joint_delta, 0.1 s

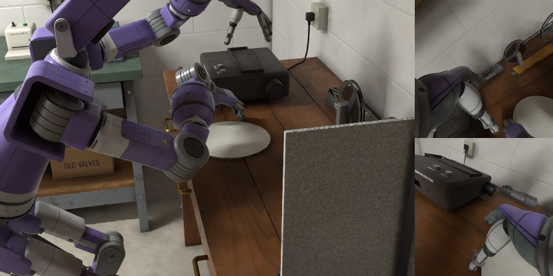R joints 94 1 -67 97 28 -83 70, 514 192 17, -2 30 -95, 97 24 5, 96, tips 15 -12 123, 21 106 124, 4 106 125, -13 107 122. L joints 127 33 -49 93 60 -109 44, 594 155 270, 0 0 -100, -100 0 0, 96, tips 15 12 123, 21 -106 124, 4 -106 125, -13 -107 122. Torso joints 279. Camera 262 -1332 738, 12 88 -46, 99 -16 -4

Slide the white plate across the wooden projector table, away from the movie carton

R490524503521501504495500t500500500r500500500 L500500500499500500500500
